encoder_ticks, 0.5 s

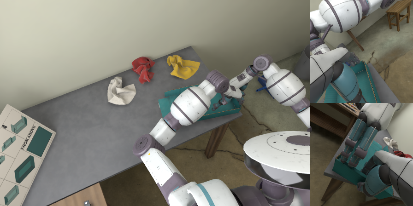R joints 60 41 -23 94 81 -90 -61, 687 -269 777, -1 -1 -100, 5 100 -1, 5, tips 22 49 152, 29 74 154, 6 75 154. L joints 81 14 -60 101 64 -82 -17, 609 -180 831, 0 10 -100, -2 99 10, 119, tips 22 21 148, 30 -137 149, 6 -138 150. Torso joints 402. Base. Camera 47 354 2007, 51 -12 -85, -29 -96 -4
2728,2510,1787,3118,2974,1020,1352,5,22,49,152,29,74,154,6,75,154,2970,2207,1361,3198,2773,1119,1849,119,22,21,148,30,-137,149,6,-138,150,402,0,0,2048

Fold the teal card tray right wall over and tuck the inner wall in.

2728,2509,1786,3116,2974,1020,1351,0,22,54,150,29,69,153,6,73,154,2968,2206,1358,3194,2770,1119,1847,119,21,21,148,30,-137,149,6,-136,151,402,0,0,2048
